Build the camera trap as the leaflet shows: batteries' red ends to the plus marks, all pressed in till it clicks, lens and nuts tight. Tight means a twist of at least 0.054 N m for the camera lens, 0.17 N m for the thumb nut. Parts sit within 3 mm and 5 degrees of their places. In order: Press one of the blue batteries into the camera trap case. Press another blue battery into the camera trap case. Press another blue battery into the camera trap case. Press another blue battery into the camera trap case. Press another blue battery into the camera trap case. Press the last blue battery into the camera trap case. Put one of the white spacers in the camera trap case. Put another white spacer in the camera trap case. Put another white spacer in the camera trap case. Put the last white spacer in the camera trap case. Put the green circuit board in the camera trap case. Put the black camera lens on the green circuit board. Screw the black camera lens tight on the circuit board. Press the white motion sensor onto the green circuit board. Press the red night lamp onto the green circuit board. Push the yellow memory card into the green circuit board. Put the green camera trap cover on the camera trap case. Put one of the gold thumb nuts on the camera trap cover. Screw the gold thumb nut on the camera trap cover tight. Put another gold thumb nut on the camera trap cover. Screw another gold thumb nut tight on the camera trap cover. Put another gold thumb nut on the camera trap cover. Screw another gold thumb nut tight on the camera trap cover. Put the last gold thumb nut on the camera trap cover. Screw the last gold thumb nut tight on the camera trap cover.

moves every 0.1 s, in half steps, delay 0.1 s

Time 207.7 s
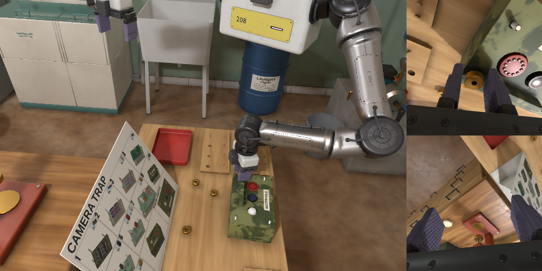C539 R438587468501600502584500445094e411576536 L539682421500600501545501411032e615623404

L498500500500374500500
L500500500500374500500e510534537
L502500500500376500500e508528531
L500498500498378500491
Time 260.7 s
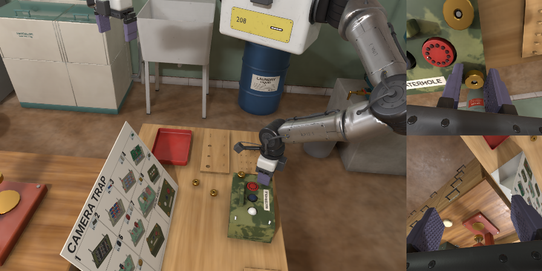C539 R438587468501600502584500445094e411576536 L557683425500600500546500589032e604583382

L498500500500452500500
L500500500500406500500
L502502500500384500500
L502500500500384500500
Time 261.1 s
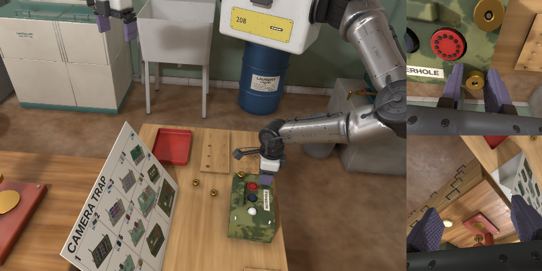C539 R438587468501600502584500445094e411576536 L555683425500600500496500600032e610589384

L500500500500384500500
L500500500500382500500
L500502500500382500500
L500502500500382500500
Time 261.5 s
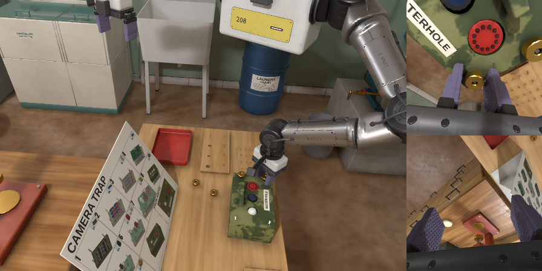C539 R438587468501600502584500445094e411576536 L553683424501600500423500564032e619597388

L500502500498384500500
L500502500498384500500
L498500500500382500500
L498500500500382500500
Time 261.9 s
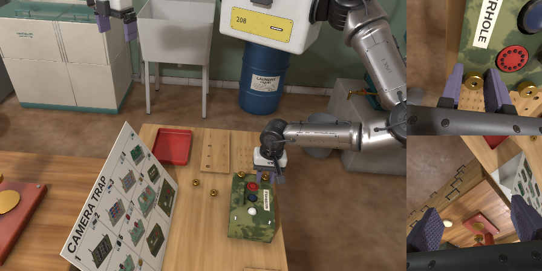C539 R438587468501600502584500445094e411576536 L552683421501600500401501487032e625604393

L500500500500382500500e519526522
L500502502500384500500
L500502500498384500500
L502502502498384500500
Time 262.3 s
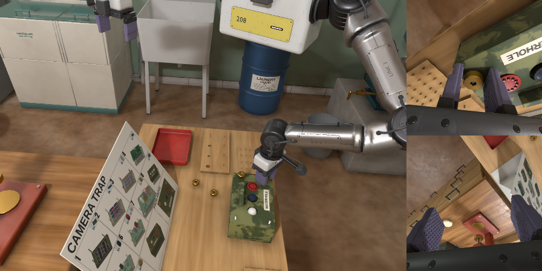C539 R438587468501600502583500445094e411576537 L554684419501600501443501418032e629610398

L500500502500382500500
L500500500500382502500e515526524
L500500500500382500500
L500500500500384500500
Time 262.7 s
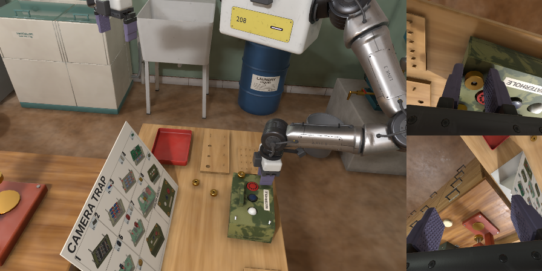C539 R438587468501600502584500445094e411576536 L556684418500600500522500402032e632616403

L500500500500384500500
L500500500500384500500
L500500500500382500500
L500500500500382500476e508528533
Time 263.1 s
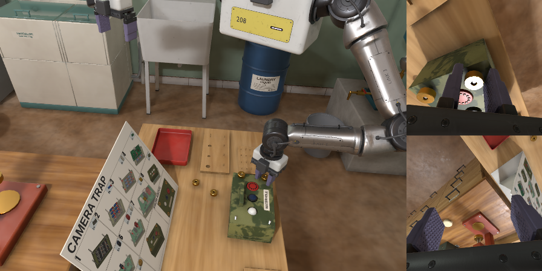C539 R438587468501600502584500445094e411576536 L559683420500600501587501450032e635622410

L500500500500382500500
L500500500500390500468
L500500502500430500500
L500500502498472500500
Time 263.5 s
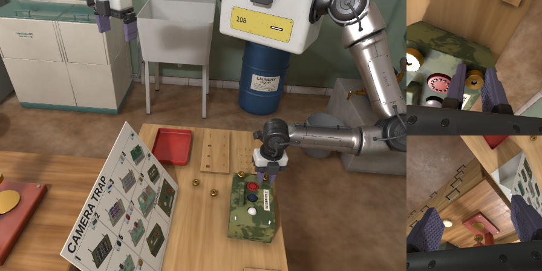C539 R438587468501600502584500445094e411576536 L559683422499600500598500519024e637627417

hold
L500500502500508500500
L500500502500548500500
L500500502500594500500e492472463
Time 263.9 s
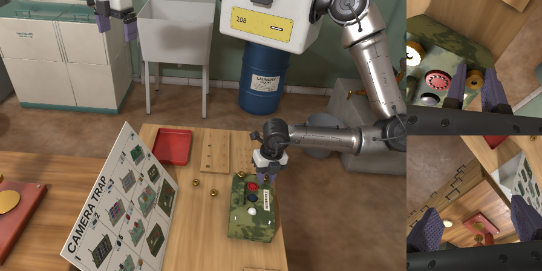C539 R438587468501600502584500445094e411576536 L559683422500600500599500517024e637628417

L500500502500620500500
L500502502500624500500
L502500502500622500500
L502500502500622500500
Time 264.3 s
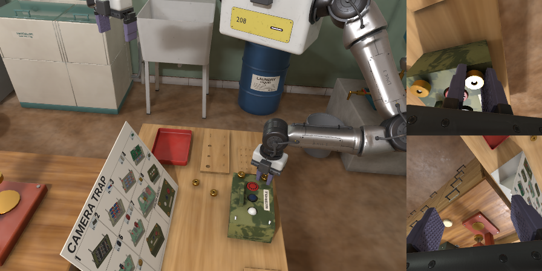C539 R438587468501600502584500445094e411576536 L558683419499600500573500431024e635620408

L502500502500624500500e486464464
L502500502500624500500
L502500502500622498500
L502500502500622498500
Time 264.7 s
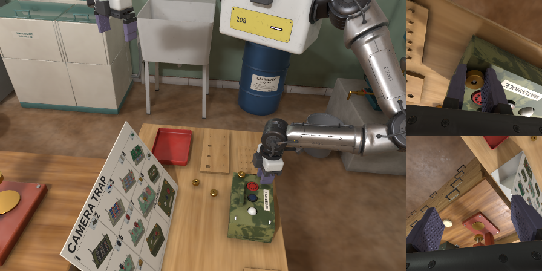C539 R438587468501600502584500445094e411576536 L555683419500600500494500400024e631614401

L502500500500622500500
L504500500500624500500e481466472
L502500498500624500500
L502502498500624500500
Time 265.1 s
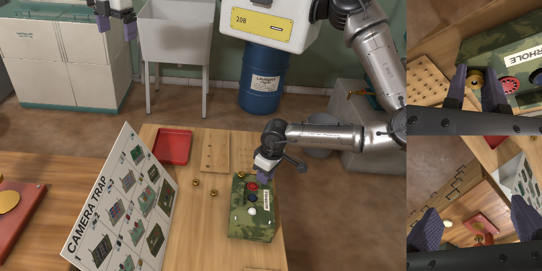C539 R438587468501600502583500445094e411576536 L553683420500600501420500440024e627607396

L502500498498622500500
L500500498498622500500
L500500498500622500500e469464474
L500500498500624500500
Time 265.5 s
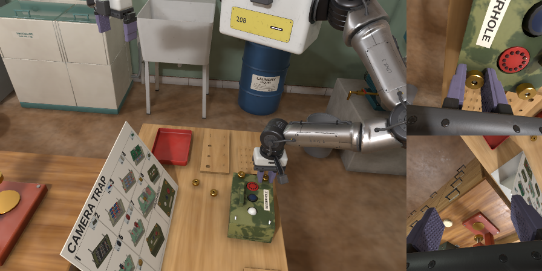C539 R438587468501600502584500445094e411576536 L552683423500600500402500522024e622601391

L500500498500624500500
L500500498500620500500
L498500498500606500500
L498500498500592500500
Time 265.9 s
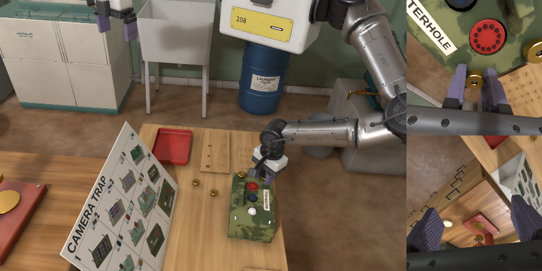C539 R438587468501600502584500445094e411576536 L554684425500600500443500582024e617596388

L498500498500582500500
L500500498500574500500
L500500498500548500500
hold
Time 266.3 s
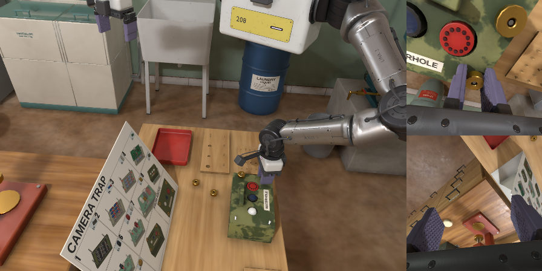C539 R438587468501600502584500445094e411576536 L555684425500600500494500600023e612590385

hold
hold
L500500498500502500514
L500500500500502500510
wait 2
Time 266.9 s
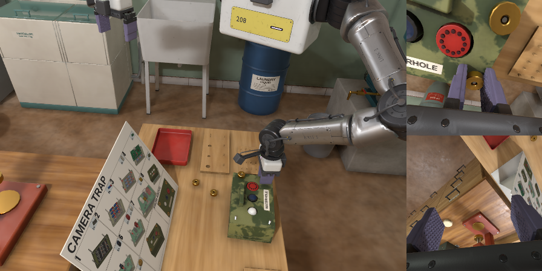C539 R438587468501600502584500445094e411576536 L555684425500600500498500600024e611589384

hold
hold
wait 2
L500472502
L494450503500494500506
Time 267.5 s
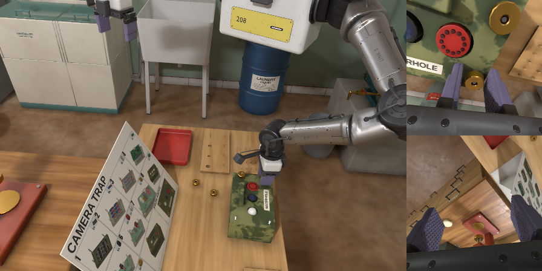C539 R438587468501600502584500445094e411576536 L555683425500600500498500600032e611589384

L467458504498468500500
L439484507500436500500
L412502514500414500500
L402506512500404500500e430548514
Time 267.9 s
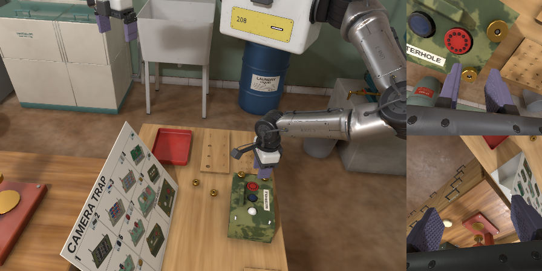C539 R438587468501600502584500445094e411576536 L546676426500600500469500595038e605591385

L400508512500402500500
L402508512500400502500
L406508515500400502500
L405508517500400500500
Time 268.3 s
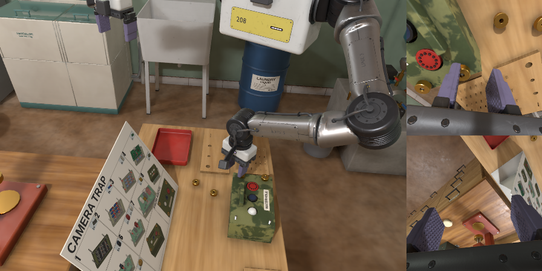C539 R438587468501600502584500445094e411576536 L524678428500600500415500553038e591602389

L406506515500400500500
L406508515498402500500
L418520514498414500500
L432532514500432500500
